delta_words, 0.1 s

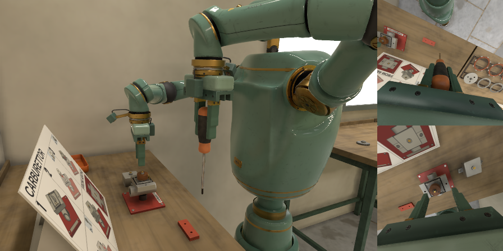R -148 300 779, 0 100 0, -29 0 96, 58. L 40 143 542, 0 100 -1, 58 0 -82, 29. Base. Camera 444, 1 23 97, 100 -3 0

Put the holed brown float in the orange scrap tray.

R right 7 down 8 near 12 ccw 7 L right 0 close 29 B500500500
